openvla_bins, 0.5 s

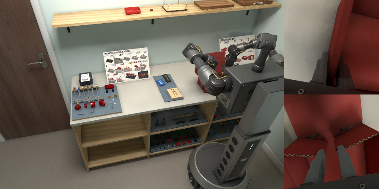R 764 -156 1922, -1 75 66, 24 64 -73, 23. L 558 -81 1901, -3 60 80, 97 -17 17, 14. Base. Camera 2037, 0 -75 -66

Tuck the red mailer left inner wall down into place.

128 128 128 128 128 128 62 128 128 128 128 127 128 18 128 128 128
